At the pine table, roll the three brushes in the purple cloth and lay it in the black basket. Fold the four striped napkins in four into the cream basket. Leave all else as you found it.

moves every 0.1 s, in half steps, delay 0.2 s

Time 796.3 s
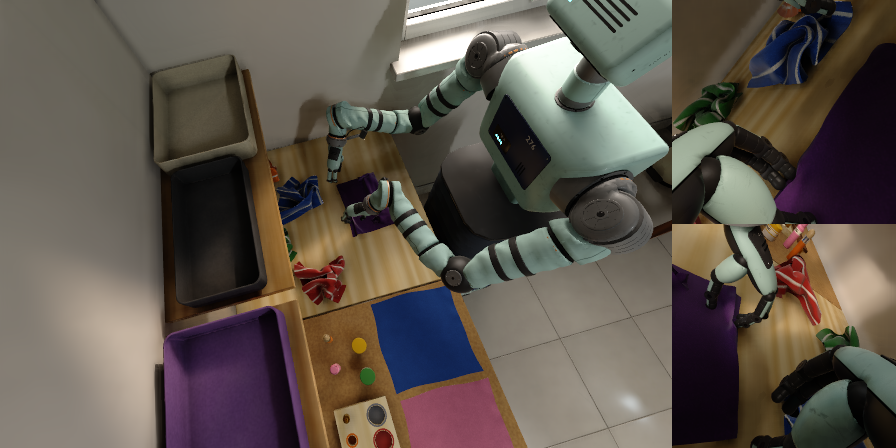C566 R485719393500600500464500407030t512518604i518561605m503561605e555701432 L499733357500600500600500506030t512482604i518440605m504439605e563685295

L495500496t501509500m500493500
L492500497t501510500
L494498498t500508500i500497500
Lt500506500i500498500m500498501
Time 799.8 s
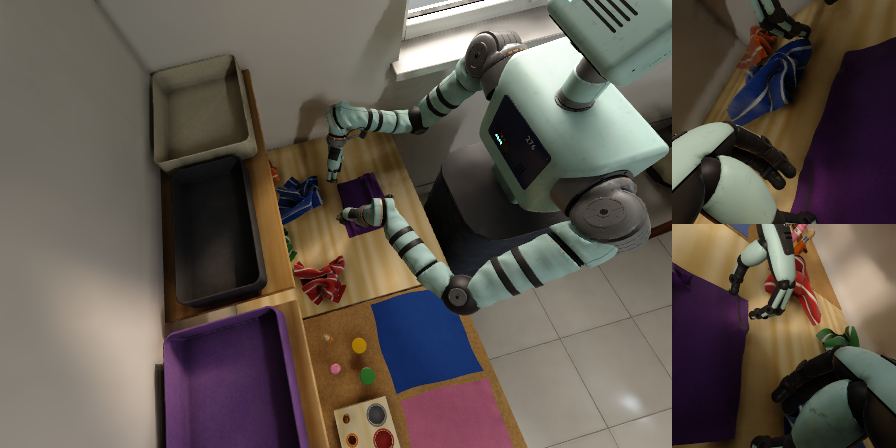C566 R485719393500600500464500407030t512518604i518561605m503561605e555701432 L496728351499600500591501459031t513482604i518439605m504439605e559676280

L501494490500528500500
L501496490500528500500e489474488
L503502492500524500500e491478490
L504506495503518499500
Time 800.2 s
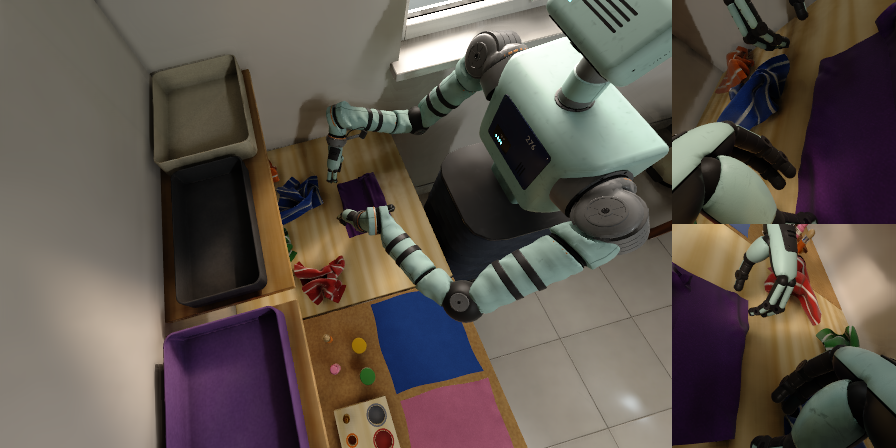C566 R485719393500600500464500407030t512518604i518561605m503561605e555701432 L496728349499600500580500440031t513483604i518439605m504439605e557671276

L502508494501516498500
L502508494500514500500
L503508497500508500500
L503506499500502500500
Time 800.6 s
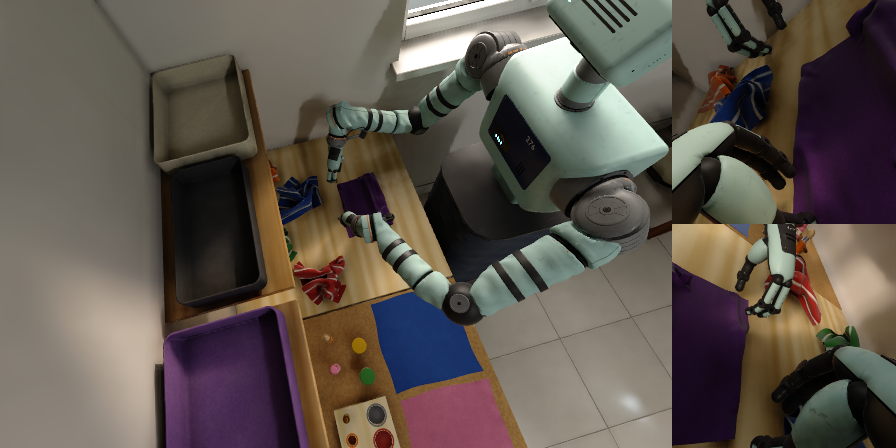C566 R485719393500600500464500407030t512518604i518561605m503561605e555701432 L496730347500600500569500428031t513483604i518439605m504439605e556668275

L502504501
L503506499
L503506499
L503504499
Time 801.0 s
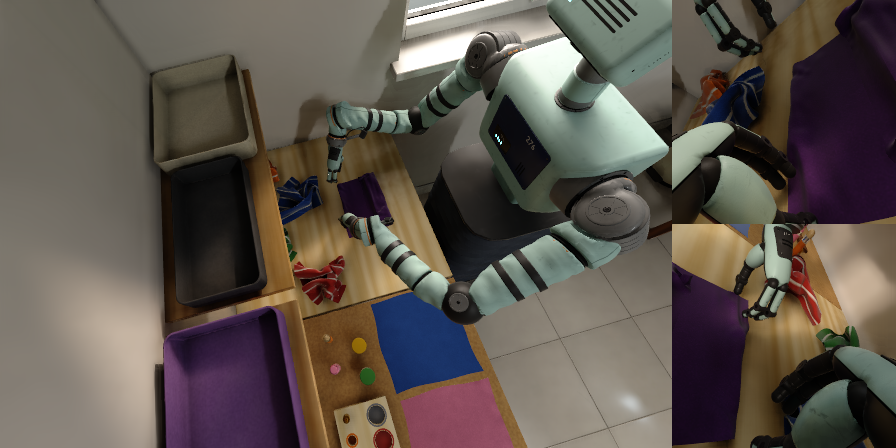C566 R485719393500600500464500407030t512518604i518561605m503561605e555701432 L496732347500600500566500425031t513483604i518439605m504439605e556668275

L502502501
hold
hold
Lt500498500i500502500m500502500
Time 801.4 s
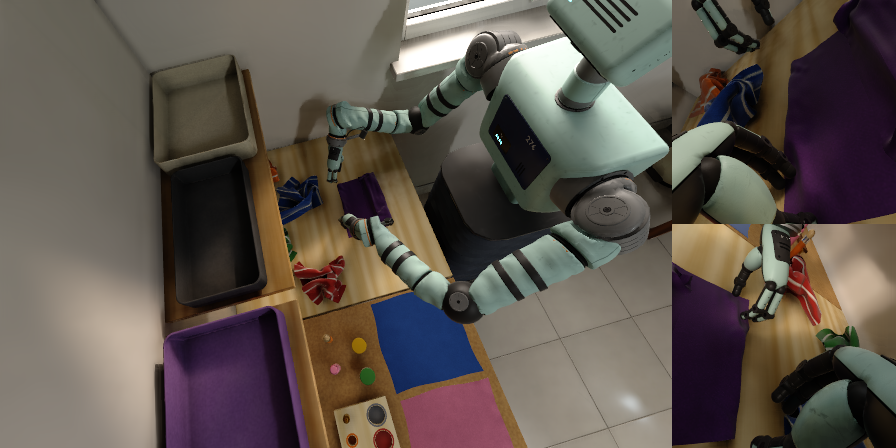C566 R485718393500600500464500407030t512518604i518561605m503561605e555701432 L496733347500600500567500425031t513483604i518439605m504439605e556669276

Lt500495500i500504500m500504500
Lm500504500
L502502501i500504500m500504500
Lt500496500i500504500m500504500
L501502503t500496500m500504500
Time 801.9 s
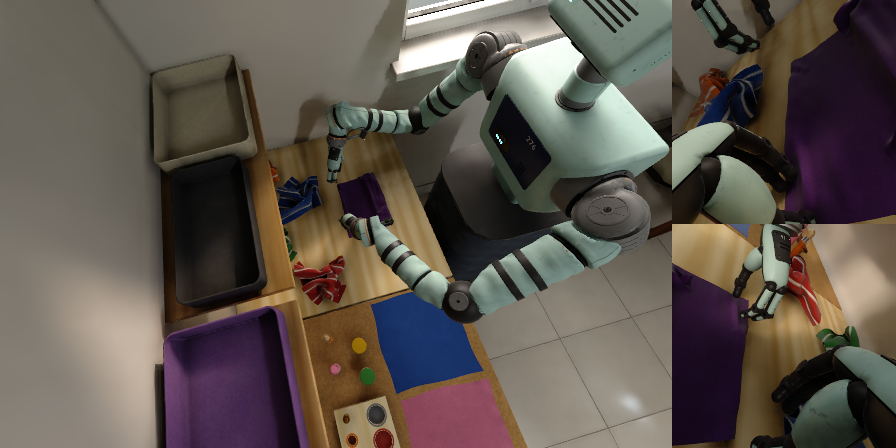C566 R485718393500600500464500407030t512518604i518561605m503561605e555701432 L496733347500600500567500425025t513480604i518442605m504443605e556669276

Lt500496500i500504500m500504500
Lt500495500i500504500m500504500
L501502503t500495500i500504500m500504500
Lt500494500i500504500m500504500
Lt501494500i500504500m500504500
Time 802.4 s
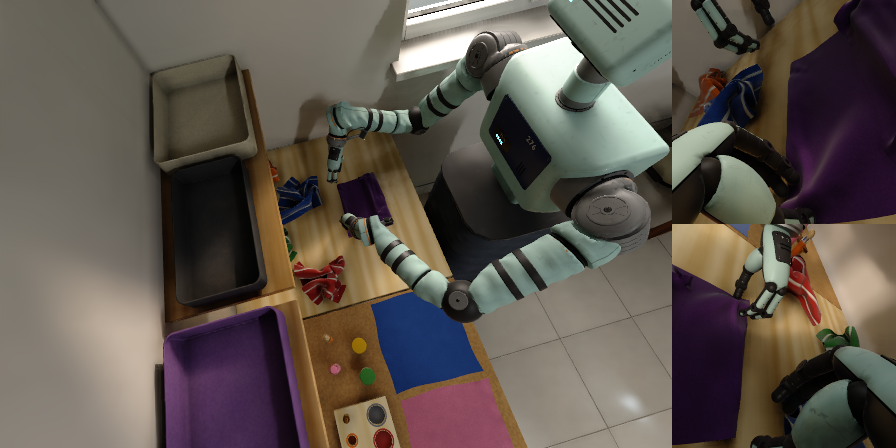C566 R485718393500600500464500407030t512518604i518561605m503561605e555701432 L496733347500600500567500425019t512479605i518447605m504448605e556669276

L502502501t501493499i500504500m500505500
Lt501493499i500504500m500505500
Lt500493499i500504500m500505500
L502502501t500495500i500505500m500505500
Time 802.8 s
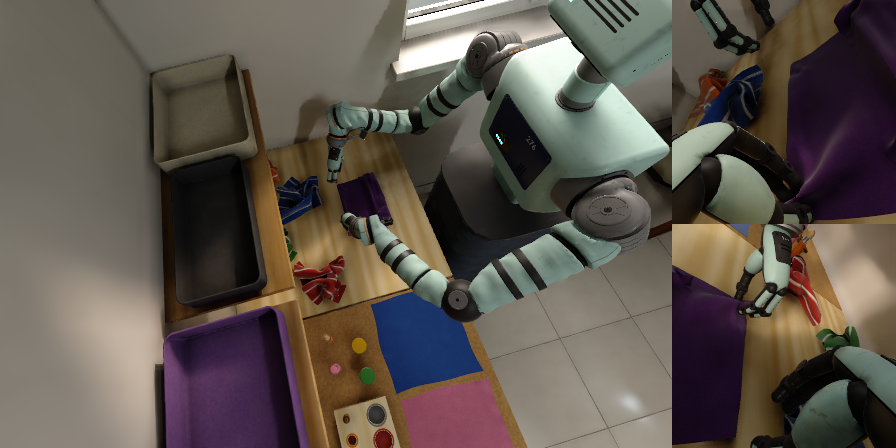C566 R485718393500600500464500407030t512518604i518561605m503561605e555701432 L496732348500600500567500425010t512475605i518451605m504453605e556669276

Lt500496500i500505500m500505500
Lt500496500i500505500m500505500
Lt500495500i500505499
Lt500494500i500505499
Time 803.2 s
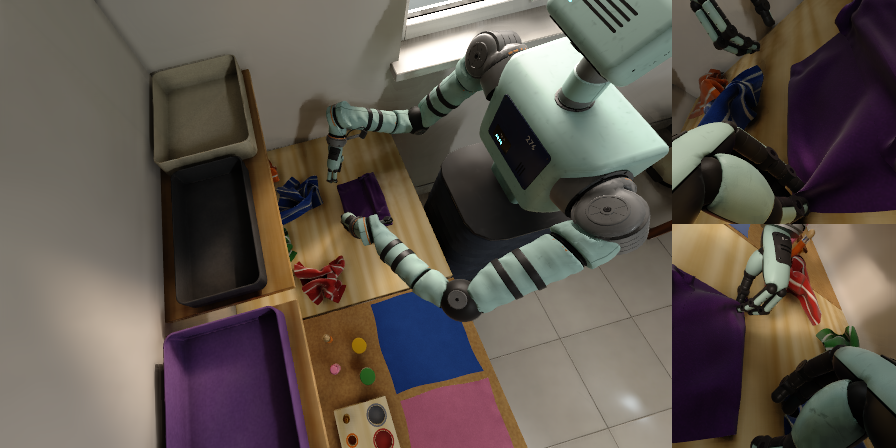C566 R485719393500600500464500407030t512518604i518561605m503561605e555701432 L496733348500600500567500425000t512469604i518456605m504458605e556669277

Lt501495499
Lt501490497i499507498m500505498
Lt501487495i498509496m500506497
Lt502485495i498510496m501506497
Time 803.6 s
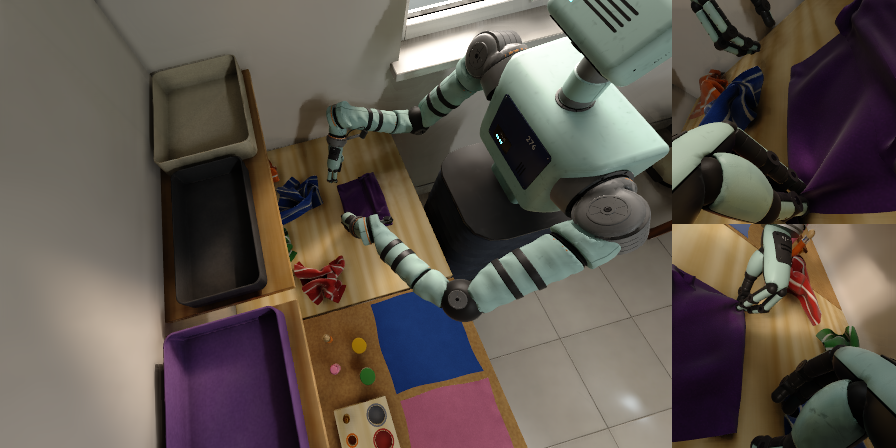C566 R485718393500600500464500407030t512518604i518561605m503561605e555701432 L496732348500600500567500425000t512468606i519458605m503460606e556669277

Lt503476490i497515493m502509496
Lt505468483i497520489m502511493
L503498497t505467483
L503492497
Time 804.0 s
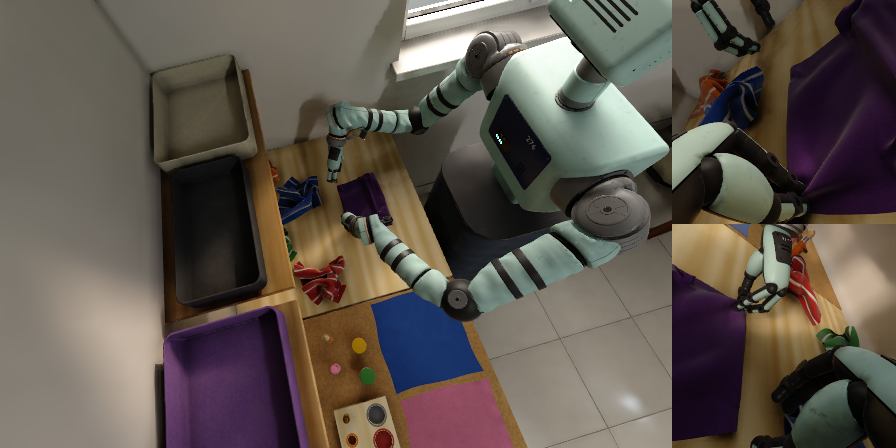C566 R485719393500600500464500407030t512518604i518561605m503561605e555701432 L496732348500600500567500425000t512469605i518460605m503461606e556669277

L503486497
L505482497
L504482499
L504484499
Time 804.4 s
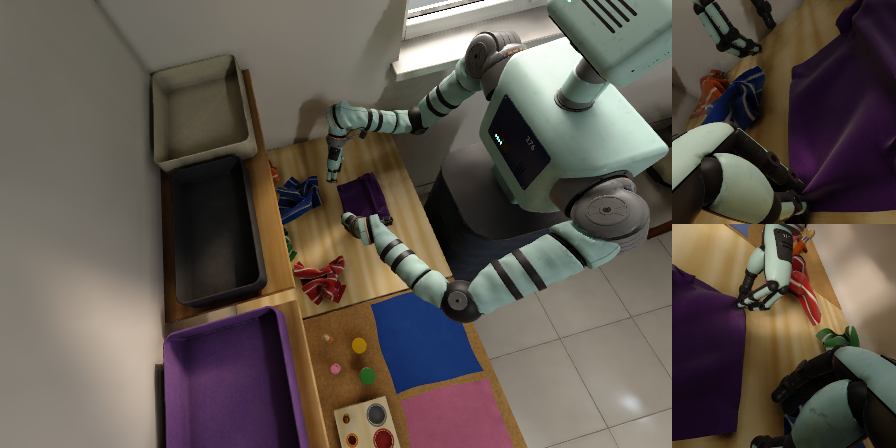C566 R485719393500600500464500407030t512518604i518561605m503561605e555701432 L496731348500600500567500425000t512468605i518459605m503461606e556668276

L506480500
L510474501
L513472504
L515472505
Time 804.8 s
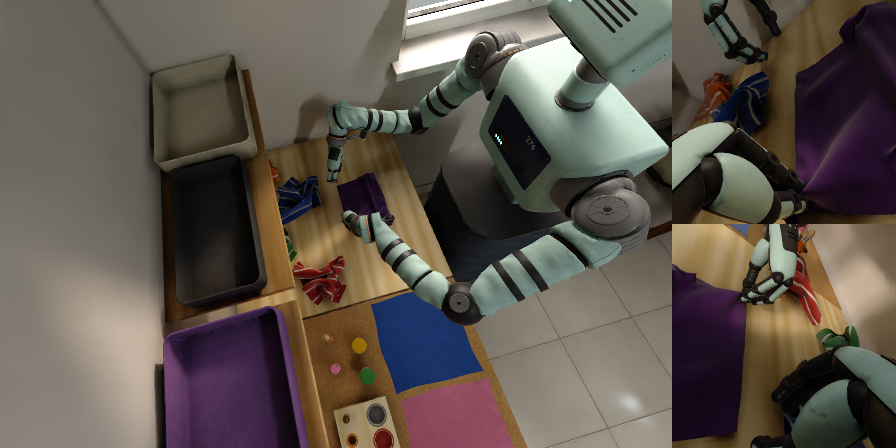C566 R485719393500600500464500407030t512518604i518561605m503561605e555701432 L497728348500600500567500425000t512467605i518459605m503461606e556667274

L515472505
L514474503
L510482501
hold
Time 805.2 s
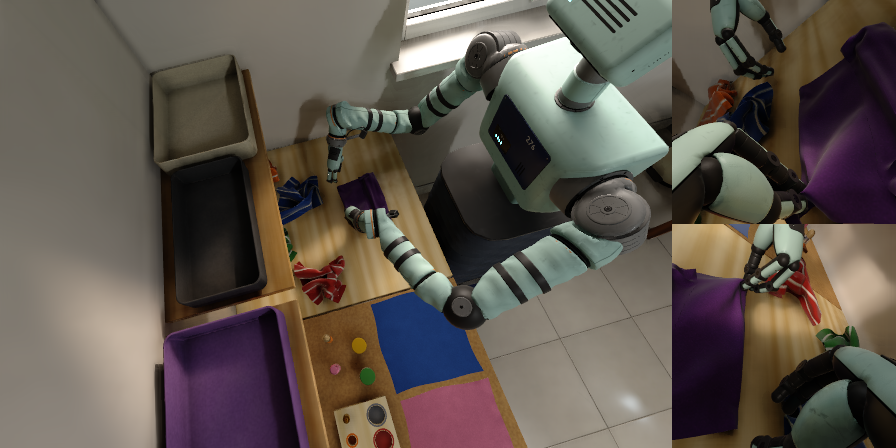C566 R485719393500600500464500407030t512518604i518561605m503561605e555701432 L499722349500600500567500425000t512467605i518459605m503461606e556664272

hold
hold
hold
hold
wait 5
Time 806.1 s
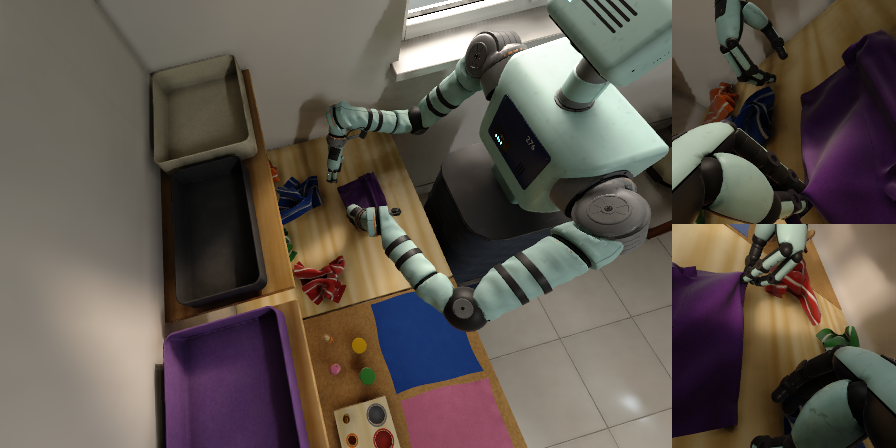C566 R485719393500600500464500407030t512518604i518561605m503561605e555701432 L500720349500600500567500425000t512467605i518459605m503461606e555664271

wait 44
L509488505500504500500
L518478510500506500500
L522476510500506500500
L520478509500506500500
L520478509500506500500
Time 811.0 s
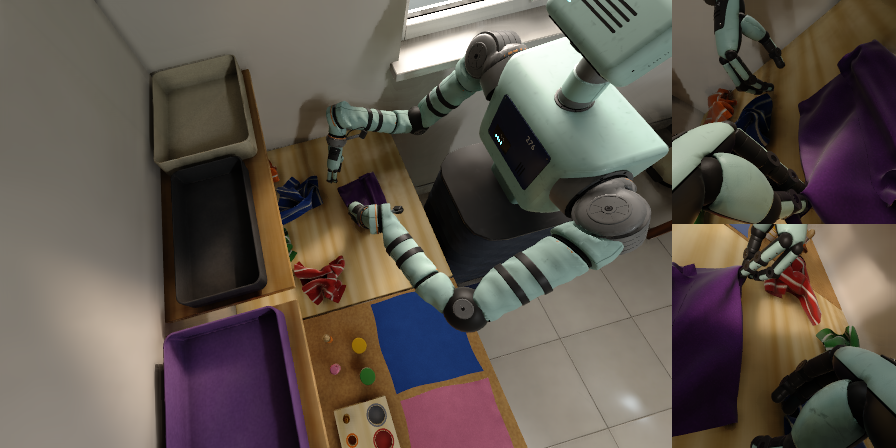C566 R485719393500600500464500407030t512518604i518561605m503561605e555701432 L502718350500600500564500424000t512467605i518459605m503461606e555663271

L521478511500506500500
L524482510500508500500
L527486509500508500500
L528488510500508500500
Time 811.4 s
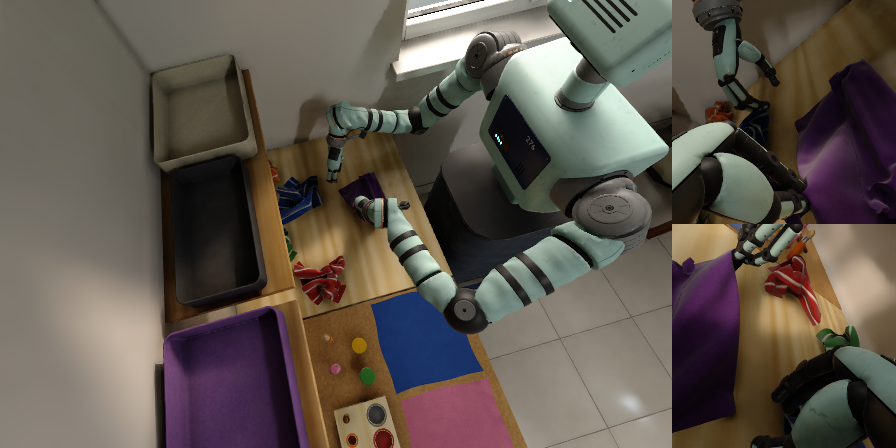C566 R485719393500600500464500407030t512518604i518561605m503561605e555701432 L507714353500600500561500421000t512467605i518459605m503461606e555661270

L526490511500508500500
L517492506500506500500
hold
hold
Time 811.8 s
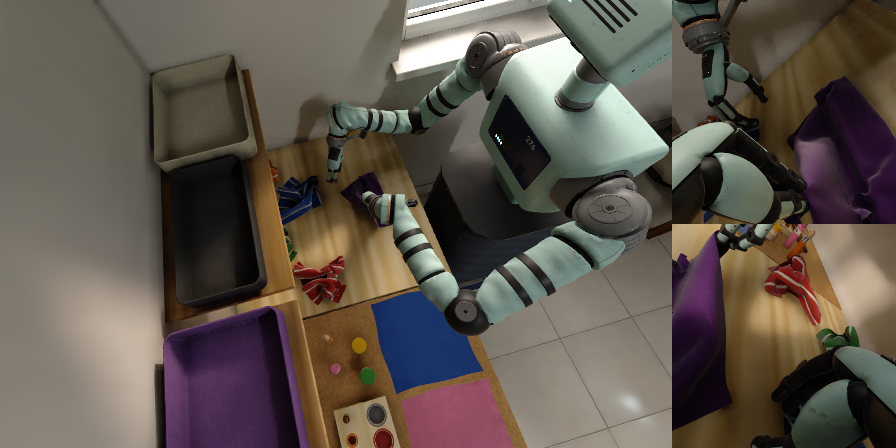C566 R485719393500600500464500407030t512518604i518561605m503561605e555701432 L512712355499600500556500417000t512467605i518459605m503461606e555660269

L502498501
hold
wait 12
R509506492500488500500t500498500i500502500m500502500 L500500500
R513516486500476500500 L497504501
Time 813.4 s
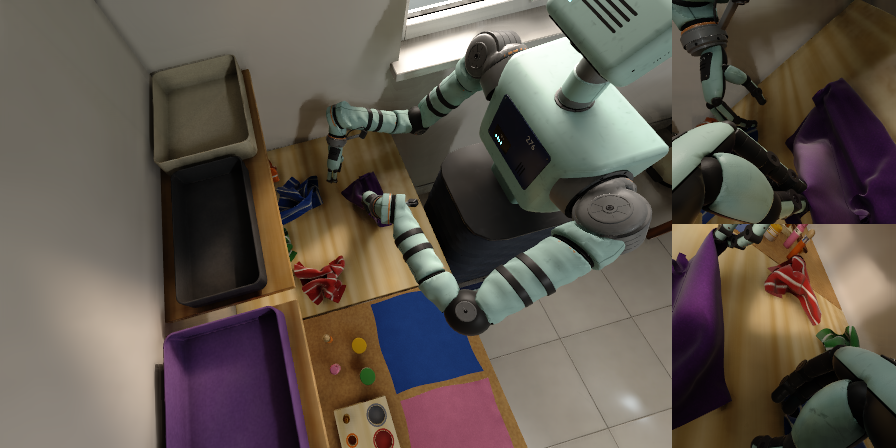C566 R485719393500600500464500407030t512518604i518561605m503561605e555701432 L512712355500600500555500417000t512467605i518459605m503461606e555660269

R516518484500472500500 L495504503
R516518484500472500500 L494504504
R516518484500472500500 L496504505
R517518482500472500500 L497506503
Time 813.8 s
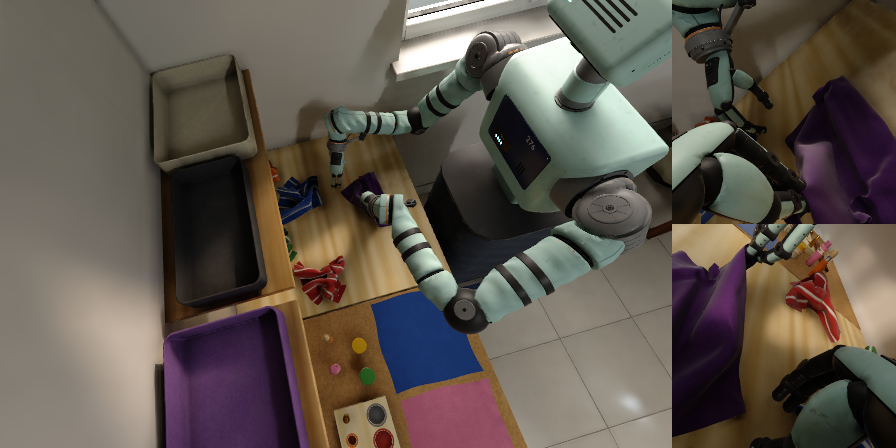C566 R487722390500600500480500402033t512516604i518562605m503563605e555701432 L511713355500600500555500417000t512467605i518459605m503461606e555660270

R517518482500472500500e492498485 L496506501
R514518484500474500500 L496504501
R510516489500484500500 L499500502
R506514494500494500500
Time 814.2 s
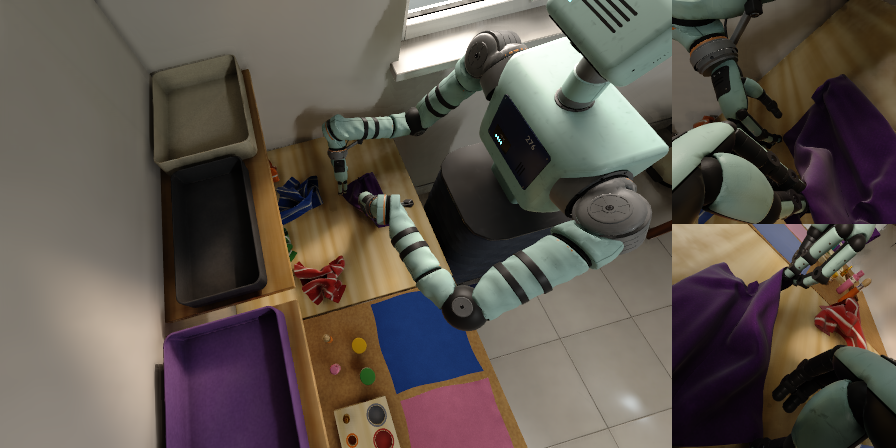C566 R490727387500600500502500400033t512516604i518562605m503563605e554700430 L509715356500600500555500417000t512467605i518459605m503461606e554661272

R505514497
R505512497
R503508499
R503508499
